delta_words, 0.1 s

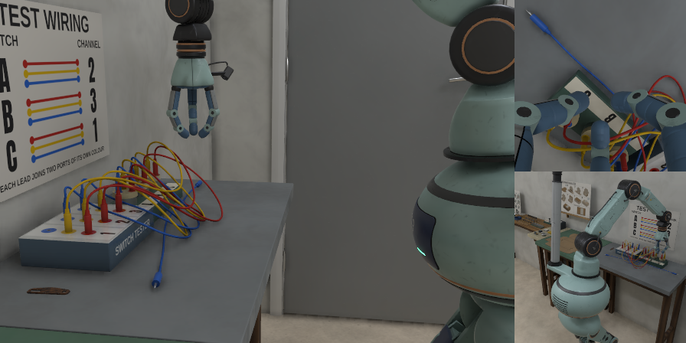R -133 156 1101, 1 100 3, 14 3 -99, 24, tips 0 -20 147, 17 10 147, -17 10 147. Base. Camera 308, 0 22 98, 100 0 0

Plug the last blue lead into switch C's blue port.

R left 2 down 35 away 62 tipaway 1 cw 10 tipleft 1 open 1t500500500i499499500m501499500 B500500500
